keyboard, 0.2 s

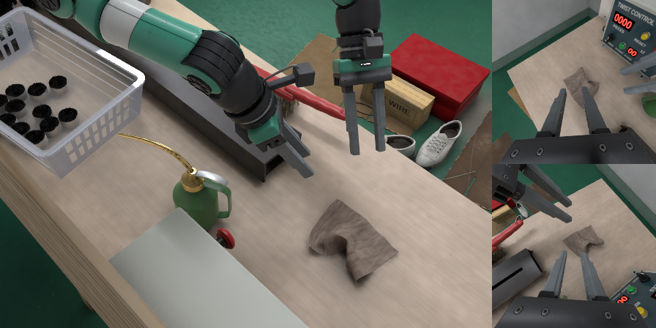R 83 670 534, 52 85 4, 8 0 -100, 28. L 186 675 569, 11 77 -63, -98 0 -17, 30. Base. Camera 852, -1 79 62, 100 1 0

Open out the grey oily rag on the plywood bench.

R> f18 L> f18
